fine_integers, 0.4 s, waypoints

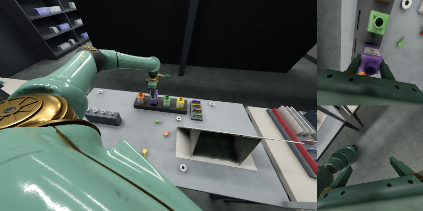R 200 -583 439, 0 0 -100, 0 -100 0, 110. L 505 418 140, -1 0 -100, -86 -50 1, 50. Base. Head 39 49. Camera 107 50 634, 51 42 -75, 63 -77 0
19996,-58329,43899,31404,0,-49,11000,50474,41838,14030,27169,-15643,-123,4978,0,0,0,6862,8507

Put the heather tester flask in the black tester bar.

19957,-58358,43890,31406,-1,-44,11000,50439,41865,13399,27178,-15641,-121,3965,1,6,1,6845,8498
